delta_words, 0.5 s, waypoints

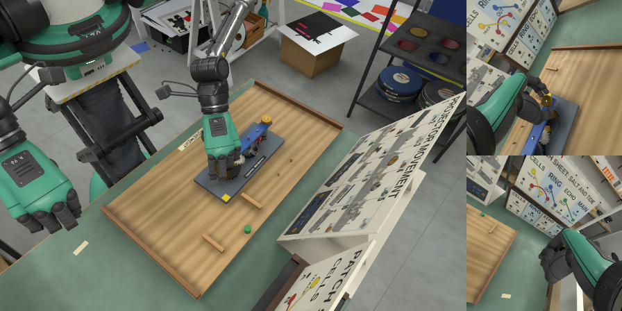R -243 461 243, 0 100 0, 71 0 -70, 0, tips 21 44 80, 17 48 124, 6 44 75, -10 40 66, -22 38 59. L -37 625 452, 0 100 0, -22 0 98, 35, tips 15 -22 124, 23 -71 125, 6 -72 125, -10 -41 65, -21 -39 59. Base. Camera 724, 1 79 61, 100 -1 0

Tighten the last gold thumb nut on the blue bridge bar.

R right 0t500500500i500500500m500500500r500500500l500500501 L right 1 up 1 near 1 ccw 60t500500500m500500500r500500500l500500499 B500500500
